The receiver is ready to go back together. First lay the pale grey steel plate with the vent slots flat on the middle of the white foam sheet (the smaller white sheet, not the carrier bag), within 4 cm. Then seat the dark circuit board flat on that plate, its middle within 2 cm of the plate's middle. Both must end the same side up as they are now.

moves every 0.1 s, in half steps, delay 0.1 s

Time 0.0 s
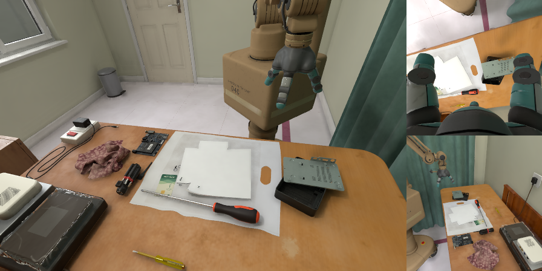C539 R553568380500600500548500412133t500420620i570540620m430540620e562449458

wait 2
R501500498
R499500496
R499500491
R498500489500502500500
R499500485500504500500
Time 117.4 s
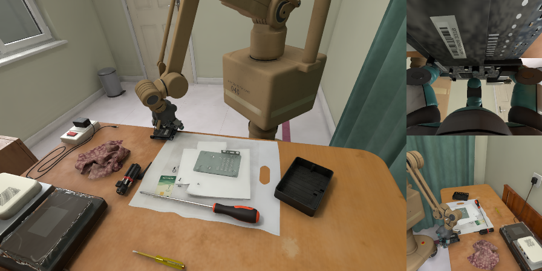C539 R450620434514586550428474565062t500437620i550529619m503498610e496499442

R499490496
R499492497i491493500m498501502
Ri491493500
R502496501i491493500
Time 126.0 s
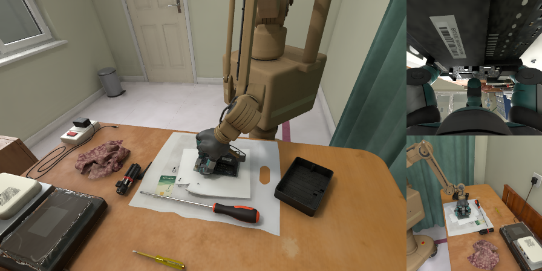C539 R486616369443579522433470432061t500438620i550529619m502499611e537495412

Ri492494500m498498500
Ri492494500m498498500
Ri492494500m499497500
Ri492494500m499497500
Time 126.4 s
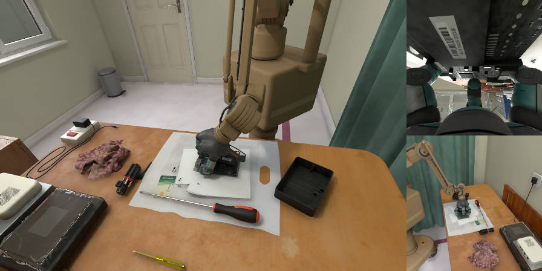C539 R486616369443579522433470432060t500438620i550529619m501499612e537495412

Ri492494500m499497500
Ri492494500m499497499
Ri492494500m499497500
Rt500507500i493495500m499498500
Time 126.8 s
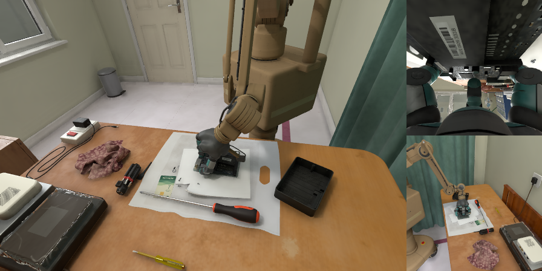C539 R486616369443579522433470432061t500438620i550529619m502499611e537495412

Rt500503500i497498500m499499501
R499496502t500499500i499500500
Ri500500501m499500501
Ri500500501
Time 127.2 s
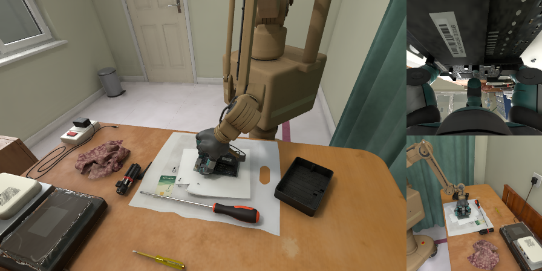C539 R485615370443579522433470432063t500436619i551530619m502499611e537495412

Rt500500501m499501501
Rt500499501i501500500m498501502
Rt500495500i503502500m495503504
Rt500491500i507504500m487507509
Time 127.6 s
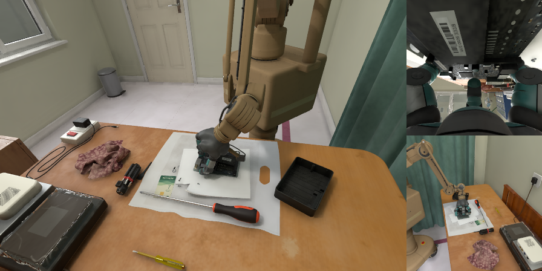C539 R485615370443579522433470432065t500434620i553531620m501499612e537495412

Rt500486498i511506499m483510508
Rt500490499i511506499m479512505
Rt500497499i505503499m479512502
Rt500501500i500500501m479512500
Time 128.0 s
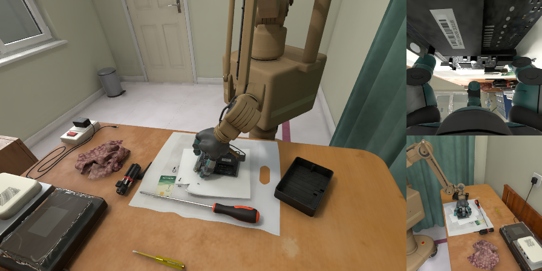C539 R485615370443579522433470432090t500421619i563536619m487507619e537495412

Rt500502501i498499501m481511501
Rm483510501
R500498500m484509500
Rt500499500m484509500
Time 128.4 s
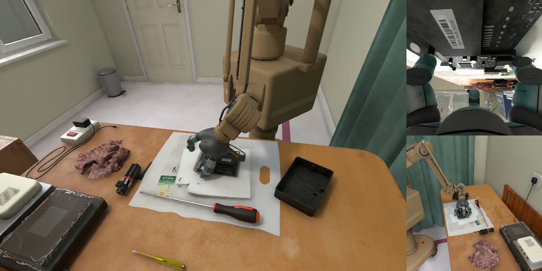C539 R486615370443579522433470432104t500423620i563536620m467519620e537495412

R500498500t500499500i499499500m485509500
R500498500t500501500m486508500
Rt500502500i498499500m487507500
Rt500503500i498499500
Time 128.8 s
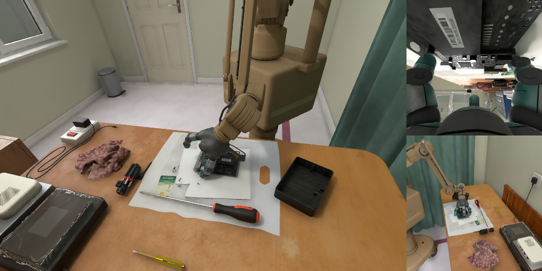C539 R485615369443579522433470432115t500423620i561535620m451528620e537495412

Rt500503500i497499500
Rt500503500i497498500
Rt500503500
Rt500503500i498499500
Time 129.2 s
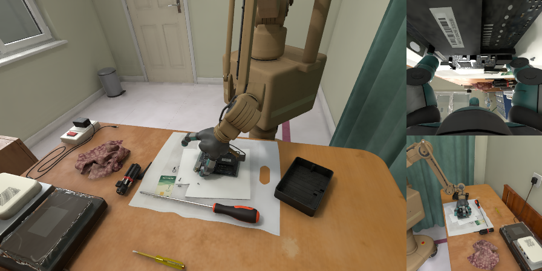C539 R485615369443579522433470432116t500427620i559534620m444532620e537495412

Rt500503500
hold
Rt500502500
hold
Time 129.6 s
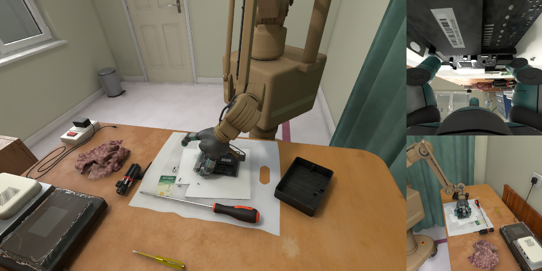C539 R485615369443579522433470432113t500430620i557533620m444532620e537495412

hold
hold
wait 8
Rt500501499
hold
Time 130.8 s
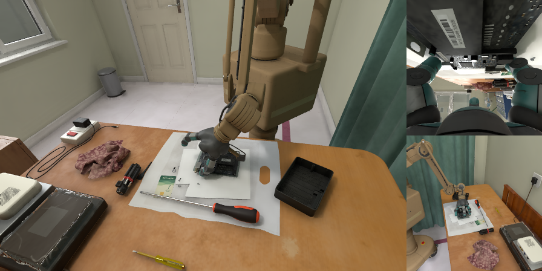C539 R485615369443579522433470432112t500431620i557533620m444532620e537495412

hold
Rt500503500
Rt500504501i497498500m503498500
Rt500506502i493496501m506496501
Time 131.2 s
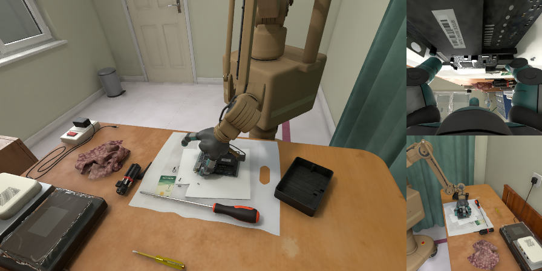C539 R485615369443579522433470432112t500432619i557533620m444532620e537495412

Rt500505501i495497501m505497501
R499498502t500502500i498499500m501500500
Rt500497499i504502499m493504499
R500496500t500495499i505503499
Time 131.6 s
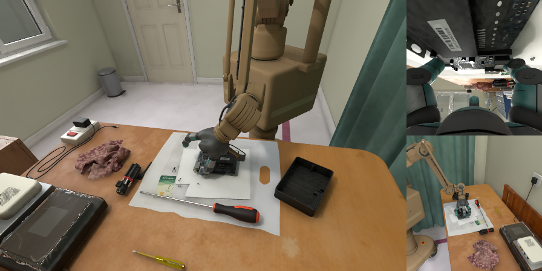C539 R485615370443579522433470432104t500436620i555532620m448530620e537495412

Ri506503499m493504499
Ri503502500
Rt500499500
hold
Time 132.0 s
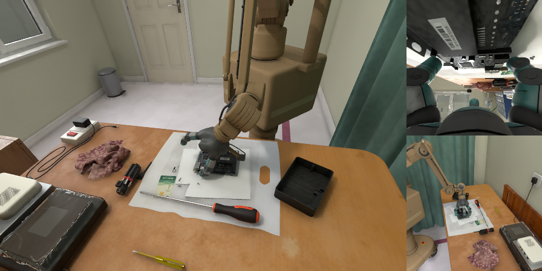C539 R485615369443579522433470432116t500431619i560535619m441534620e537494412

Rt500498500i501501500m498501500
hold
hold
Rt500500501
R499498502t500498500i503501500m498501500
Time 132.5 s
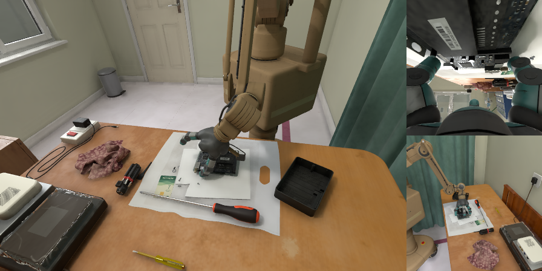C539 R485615369443579522433470432120t500429619i561535620m439535620e537494412

hold
Rt500498500m498501500
R502498501t500499500i500500501m499500500
Rt500497500i502501500m497502500
R500496500m498501500
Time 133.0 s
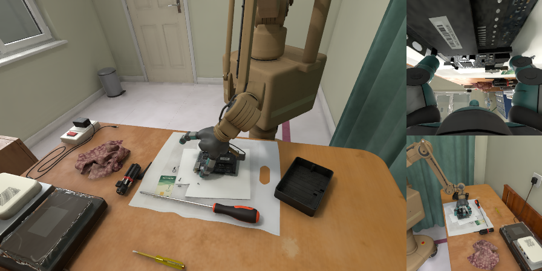C539 R485614370443579522433470432125t500427619i563537620m437536619e537494413

Rm498501500
hold
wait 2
R500496500
R500492500
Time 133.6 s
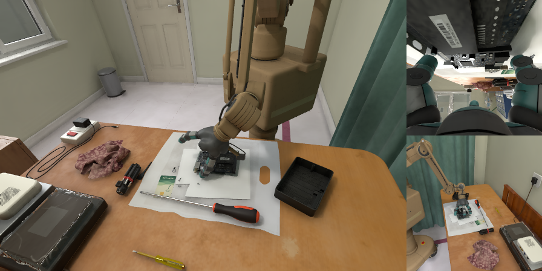C539 R485614370443579522433470432129t500425619i565537620m434538619e537494413

R500486500
R500480500
R501472503
R500466506499500497500t500499500i502501500m499500500
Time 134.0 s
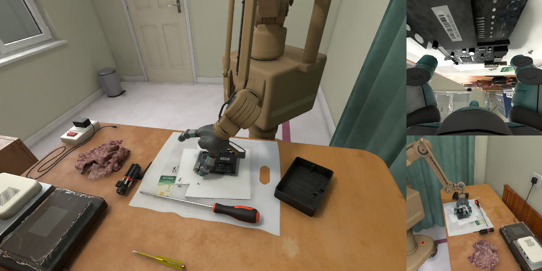C539 R485611369443579522433470432129t500425619i565537620m434538619e537492414

R499460508498500495500t500495500i505503500m496502500
R496454511497500490500
R495448515496500488500
R493444521495500485500
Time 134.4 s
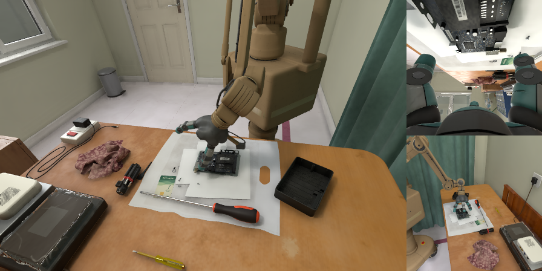C539 R485603371446582521432472432133t500421619i570540619m431540619e538484419

R491442524492500482500
R488444532492498480500
R488448538492498480500
R487452542491500478500
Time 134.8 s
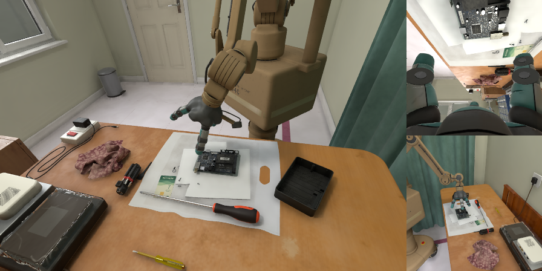C539 R483591376457589516429478433133t500420619i570540620m430540619e537471430

R486458546491500478500
R484464550492500480500
R483466551492500480500
R485470554491500478500
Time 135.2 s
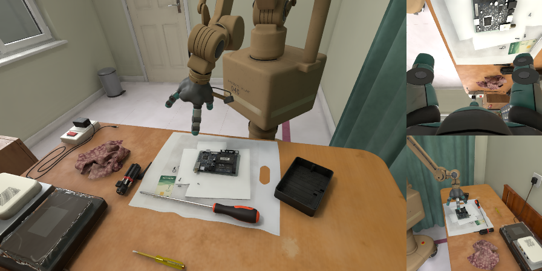C539 R480582386472595510426485434133t500420619i570540620m430540619e536462442

R485474552491500478500
R487478546492500480500
R490482539493500483500
R490484533493500483500
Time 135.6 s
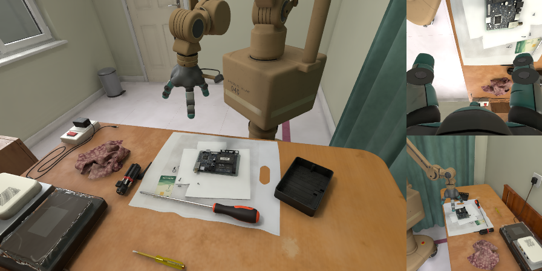C539 R477576396487599504424493435133t500420619i570540620m431540619e534457453

R492488527495500485500
R494492523498500489500
R495496515498500493500
R497498508
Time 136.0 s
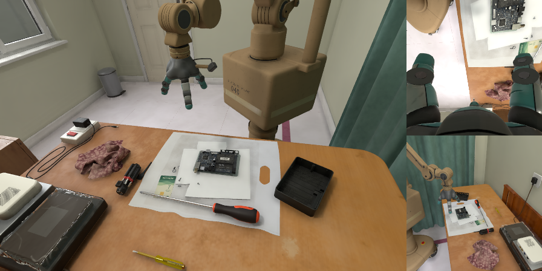C539 R476574402498600500424499435133t500420619i570540620m431540619e533455458

R499498504
hold
hold
hold
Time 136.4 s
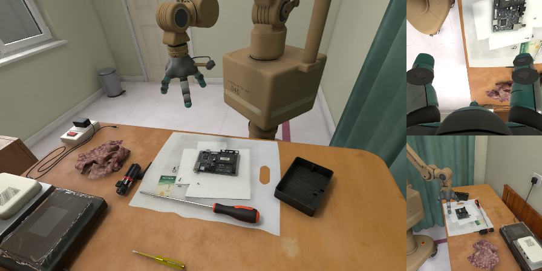C539 R475573403499600500424500435133t500420619i570540620m431540619e533455458

hold
hold
hold
hold
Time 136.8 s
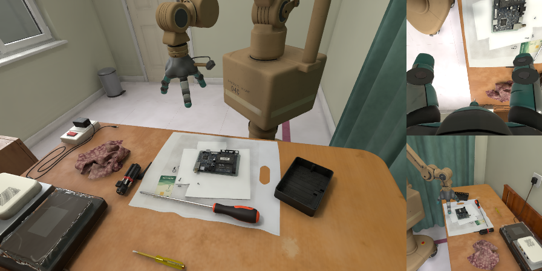C539 R475573403499600500424500435133t500420619i570540620m431540619e533455458

hold
hold
hold
hold
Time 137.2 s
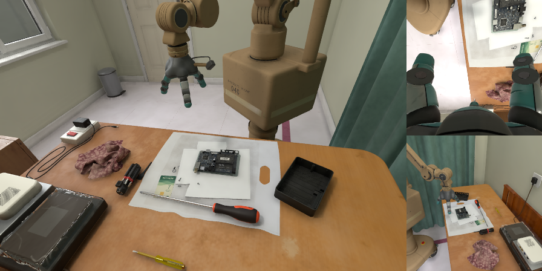C539 R475573403499600500424500435133t500420619i570540620m431540619e533455458

done
